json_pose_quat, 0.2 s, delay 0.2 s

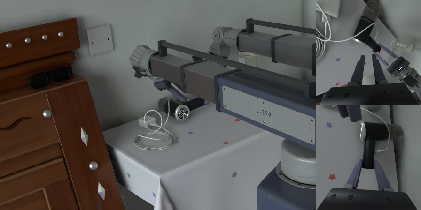R 786 -141 61, 27 21 -94, 94 -27 21, 35. L 760 -31 113, 12 -68 -72, 45 -61 65, 22. Camera -533 888 678, 79 -50 -35, -56 -82 -10
{"right": {"position": [0.786, -0.141, 0.061], "rotation": [0.003, 0.777, 0.605, 0.174], "gripper": 0.035}, "left": {"position": [0.760, -0.031, 0.113], "rotation": [0.372, 0.896, 0.239, -0.034], "gripper": 0.022}}

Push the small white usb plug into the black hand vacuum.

{"right": {"position": [0.786, -0.142, 0.029], "rotation": [-0.002, 0.779, 0.601, 0.179], "gripper": 0.025}, "left": {"position": [0.759, -0.032, 0.080]}}
